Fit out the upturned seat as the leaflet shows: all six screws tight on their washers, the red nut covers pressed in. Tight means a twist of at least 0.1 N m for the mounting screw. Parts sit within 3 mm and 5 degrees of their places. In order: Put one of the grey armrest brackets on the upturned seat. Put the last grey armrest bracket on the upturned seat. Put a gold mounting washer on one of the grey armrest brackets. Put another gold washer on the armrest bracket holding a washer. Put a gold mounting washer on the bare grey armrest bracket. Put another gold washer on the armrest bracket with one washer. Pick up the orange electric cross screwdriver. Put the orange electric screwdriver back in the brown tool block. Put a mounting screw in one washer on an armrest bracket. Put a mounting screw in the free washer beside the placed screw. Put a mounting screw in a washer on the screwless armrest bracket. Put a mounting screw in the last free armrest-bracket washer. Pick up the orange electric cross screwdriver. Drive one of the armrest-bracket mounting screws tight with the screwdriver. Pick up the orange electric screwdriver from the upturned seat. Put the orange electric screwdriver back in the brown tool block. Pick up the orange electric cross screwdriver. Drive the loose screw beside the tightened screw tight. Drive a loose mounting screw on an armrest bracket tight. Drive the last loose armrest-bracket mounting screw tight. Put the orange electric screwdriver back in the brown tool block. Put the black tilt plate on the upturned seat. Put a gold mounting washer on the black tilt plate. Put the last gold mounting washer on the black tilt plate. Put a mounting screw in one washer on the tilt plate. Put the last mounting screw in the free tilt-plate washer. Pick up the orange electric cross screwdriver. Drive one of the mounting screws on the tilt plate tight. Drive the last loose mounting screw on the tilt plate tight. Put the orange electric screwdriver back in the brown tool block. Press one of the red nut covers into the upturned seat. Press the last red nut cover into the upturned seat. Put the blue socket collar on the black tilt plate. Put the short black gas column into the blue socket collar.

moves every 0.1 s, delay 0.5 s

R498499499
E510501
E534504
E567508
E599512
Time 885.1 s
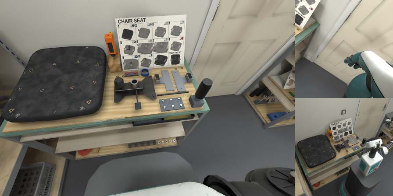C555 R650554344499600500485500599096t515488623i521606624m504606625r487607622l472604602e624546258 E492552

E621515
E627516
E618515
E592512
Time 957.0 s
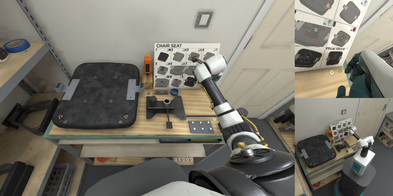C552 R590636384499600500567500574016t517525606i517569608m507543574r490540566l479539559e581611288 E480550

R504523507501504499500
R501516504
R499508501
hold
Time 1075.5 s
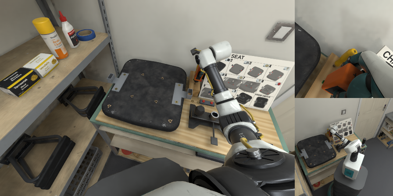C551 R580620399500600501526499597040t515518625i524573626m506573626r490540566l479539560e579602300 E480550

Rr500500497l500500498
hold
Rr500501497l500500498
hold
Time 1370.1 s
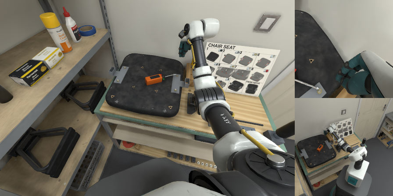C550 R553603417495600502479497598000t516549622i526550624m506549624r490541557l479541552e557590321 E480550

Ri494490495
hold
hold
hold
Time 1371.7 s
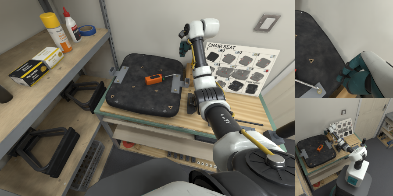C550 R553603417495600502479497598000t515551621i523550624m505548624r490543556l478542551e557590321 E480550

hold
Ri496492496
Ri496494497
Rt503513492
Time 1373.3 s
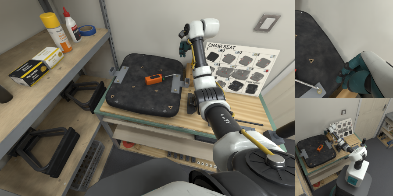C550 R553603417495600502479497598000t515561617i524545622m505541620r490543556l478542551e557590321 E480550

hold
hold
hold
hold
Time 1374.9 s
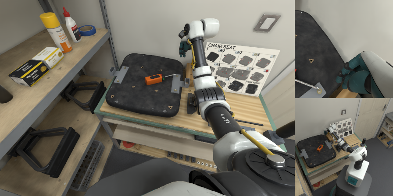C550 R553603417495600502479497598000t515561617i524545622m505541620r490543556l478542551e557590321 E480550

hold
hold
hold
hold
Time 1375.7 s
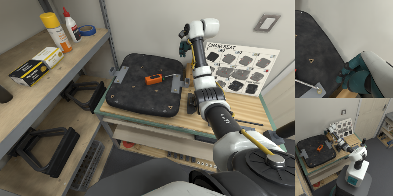C550 R553603417495600502479497598000t515561617i524545622m505541620r490543556l478542551e557590321 E480550

hold
hold
hold
hold
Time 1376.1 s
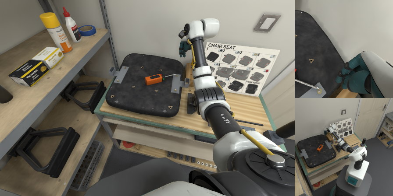C550 R553603417495600502479497598000t515561617i524545622m505541620r490543556l478542551e557590321 E480550

hold
hold
hold
hold
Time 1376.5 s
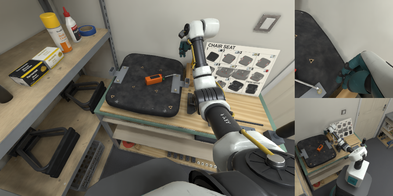C550 R553603417495600502479497598000t515561617i524545622m505541620r490543556l478542551e557590321 E480550

hold
hold
hold
hold
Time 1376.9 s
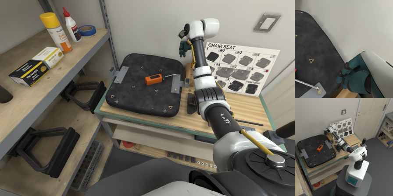C550 R553603417495600502479497598000t515561617i524545622m505541620r490543556l478542551e557590321 E480550

hold
hold
hold
hold
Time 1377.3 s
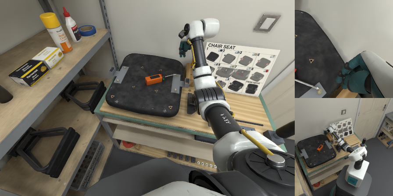C550 R553603417495600502479497598000t515561617i524545622m505541620r490543556l478542551e557590321 E480550

hold
hold
hold
hold
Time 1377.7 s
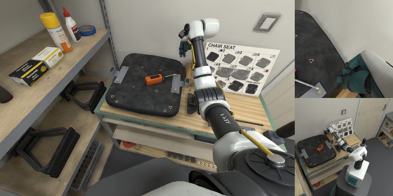C550 R553603417495600502479497598000t515561617i524545622m505541620r490543556l478542551e557590321 E480550

hold
hold
hold
hold
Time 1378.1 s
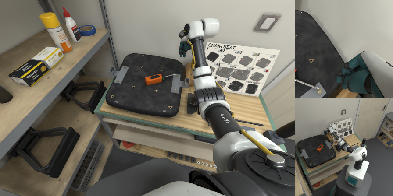C550 R553603417495600502479497598000t515561617i524545622m505541620r490543556l478542551e557590321 E480550

hold
hold
hold
hold
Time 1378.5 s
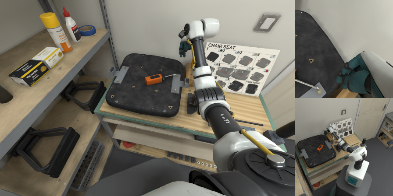C550 R553603417495600502479497598000t515561617i524545622m505541620r490543556l478542551e557590321 E480550

hold
hold
hold
hold
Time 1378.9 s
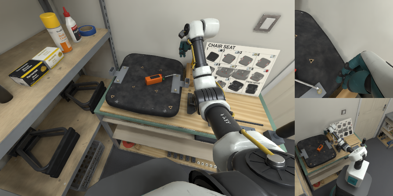C550 R553603417495600502479497598000t515561617i524545622m505541620r490543556l478542551e557590321 E480550

hold
hold
hold
hold
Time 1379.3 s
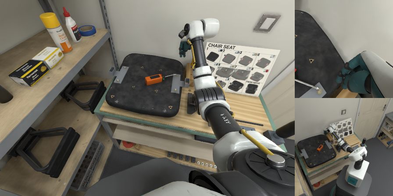C550 R553603417495600502479497598000t515561617i524545622m505541620r490543556l478542551e557590321 E480550

hold
hold
hold
hold
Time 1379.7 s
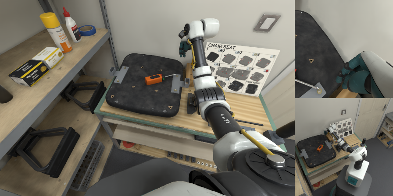C550 R553603417495600502479497598000t515561617i524545622m505541620r490543556l478542551e557590321 E480550

hold
hold
hold
hold
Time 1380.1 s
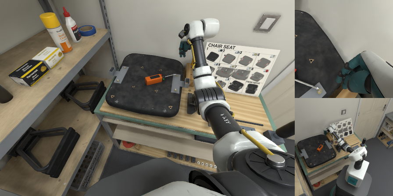C550 R553603417495600502479497598000t515561617i524545622m505541620r490543556l478542551e557590321 E480550

hold
hold
hold
hold
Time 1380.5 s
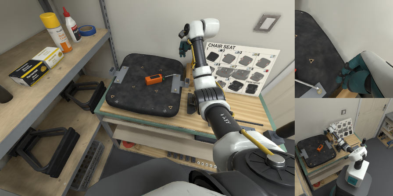C550 R553603417495600502479497598000t515561617i524545622m505541620r490543556l478542551e557590321 E480550

hold
hold
hold
hold
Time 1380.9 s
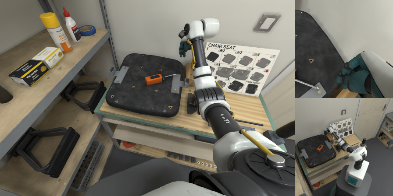C550 R553603417495600502479497598000t515561617i524545622m505541620r490543556l478542551e557590321 E480550

hold
hold
hold
hold
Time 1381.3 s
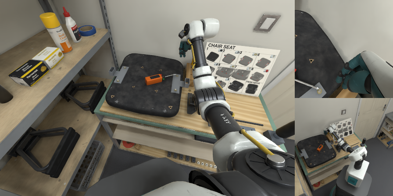C550 R553603417495600502479497598000t515561617i524545622m505541620r490543556l478542551e557590321 E480550

hold
hold
hold
hold
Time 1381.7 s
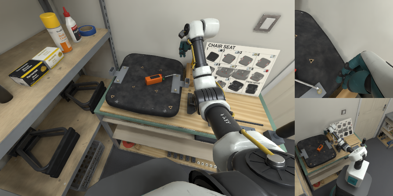C550 R553603417495600502479497598000t515561617i524545622m505541620r490543556l478542551e557590321 E480550

hold
hold
hold
hold
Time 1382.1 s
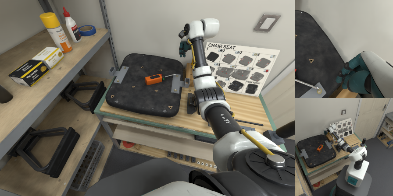C550 R553603417495600502479497598000t515561617i524545622m505541620r490543556l478542551e557590321 E480550

hold
hold
hold
hold
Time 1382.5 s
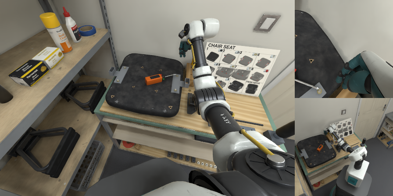C550 R553603417495600502479497598000t515561617i524545622m505541620r490543556l478542551e557590321 E480550

hold
hold
hold
hold
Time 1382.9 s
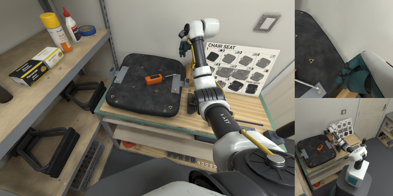C550 R553603417495600502479497598000t515561617i524545622m505541620r490543556l478542551e557590321 E480550

hold
hold
hold
hold
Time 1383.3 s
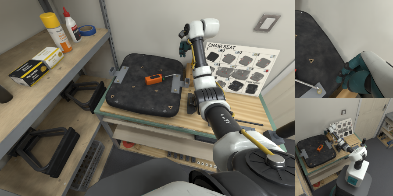C550 R553603417495600502479497598000t515561617i524545622m505541620r490543556l478542551e557590321 E480550

hold
hold
hold
hold
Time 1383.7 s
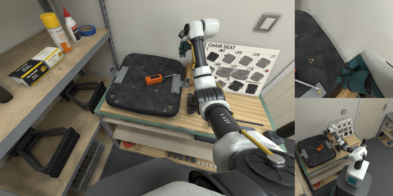C550 R553603417495600502479497598000t515561617i524545622m505541620r490543556l478542551e557590321 E480550

hold
hold
hold
hold
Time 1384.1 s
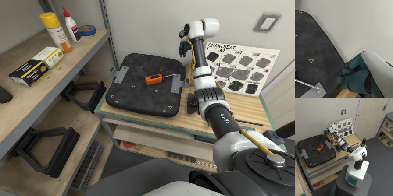C550 R553603417495600502479497598000t515561617i524545622m505541620r490543556l478542551e557590321 E480550

hold
hold
hold
hold
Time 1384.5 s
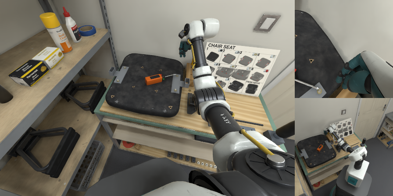C550 R553603417495600502479497598000t515561617i524545622m505541620r490543556l478542551e557590321 E480550

hold
hold
hold
hold
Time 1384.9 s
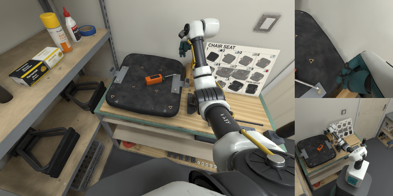C550 R553603417495600502479497598000t515561617i524545622m505541620r490543556l478542551e557590321 E480550

hold
hold
hold
hold
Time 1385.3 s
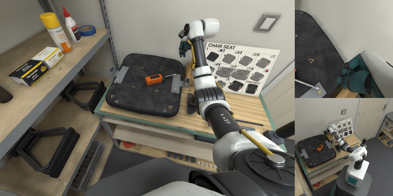C550 R553603417495600502479497598000t515561617i524545622m505541620r490543556l478542551e557590321 E480550

hold
hold
hold
hold
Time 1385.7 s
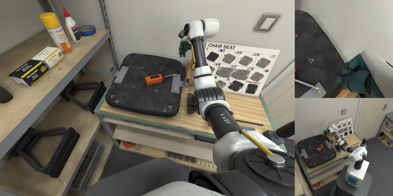C550 R553603417495600502479497598000t515561617i524545622m505541620r490543556l478542551e557590321 E480550

hold
hold
hold
hold
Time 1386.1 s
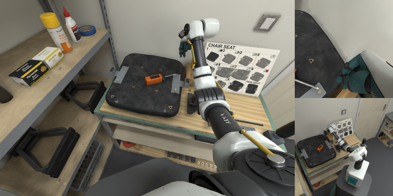C550 R553603417495600502479497598000t515561617i524545622m505541620r490543556l478542551e557590321 E480550

hold
hold
hold
hold
